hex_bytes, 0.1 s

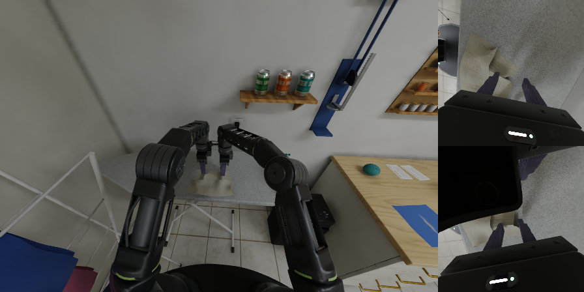R 21 646 546, -5 100 -4, -1 4 100, 38. L -84 627 555, 0 100 0, 4 0 100, 61. Camera 1560, 0 65 76, 100 0 0

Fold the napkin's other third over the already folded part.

7FB7FB84E8087FC7FFBBC80080080080080080072D
